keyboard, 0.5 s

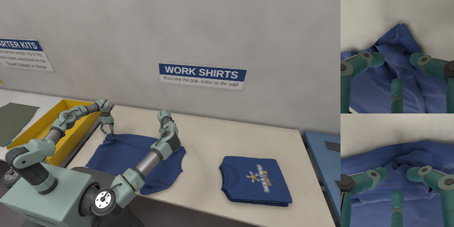R -72 981 817, -1 100 0, 46 0 -89, 32, tips 0 -24 147, 20 12 146, -21 12 147. L -518 985 923, -6 97 -23, 25 24 94, 40, tips 0 28 146, 24 -14 146, -24 -14 146. Base. Camera 1045, -3 66 75, 100 4 0

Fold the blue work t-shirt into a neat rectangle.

R> d4 f9 w4 L> d2 f10 s2
